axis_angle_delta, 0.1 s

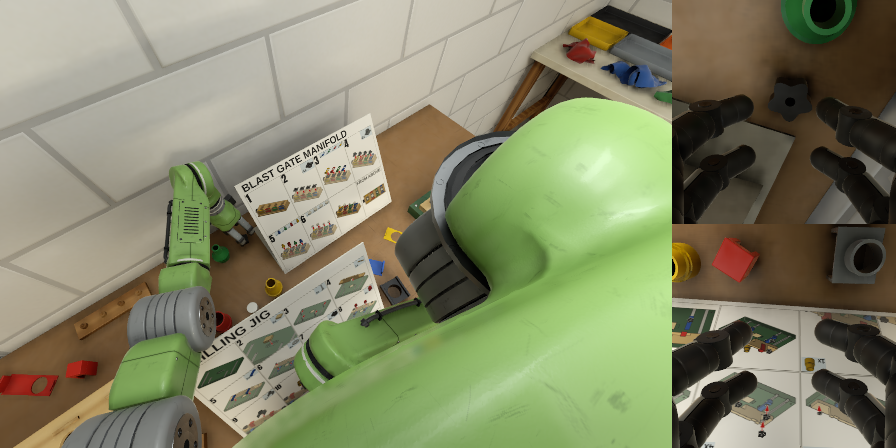R 119 -62 158, 0 0 -100, -5 100 0, 37, tips 18 -27 146, 18 27 146, -18 26 147, -18 -26 146. L 582 -69 72, 0 -11 -99, 95 30 -4, 38, tips 18 27 146, 18 -27 147, -18 -27 147, -18 26 147. Base. Camera 86 -43 818, 40 -31 -86, -61 -79 0

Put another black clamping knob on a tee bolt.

right position: 0.0 0.0 0.0; gripper: 3.7; thumb: 0.0 0.0 0.0; index: 0.0 0.0 0.0; middle: 0.0 0.0 0.0; ring: 0.0 -0.1 0.0
left position: 0.0 0.1 -1.8; rotation: -0.45 -0.88 0.18 0.8; gripper: 3.7; index: 0.0 0.0 0.0; middle: 0.0 0.0 0.0; ring: 0.0 0.0 0.0
base: 0.0 0.0 0.0
